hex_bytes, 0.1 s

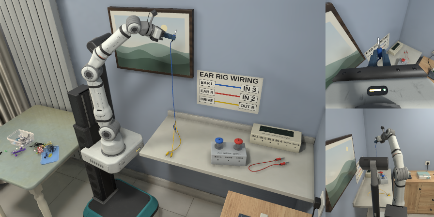R 24 436 1410, 85 43 32, 35 1 -94, 13. Base. Camera 1144, -3 53 85, 100 6 0

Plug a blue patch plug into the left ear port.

8077FF7F680180E803FFF800800800
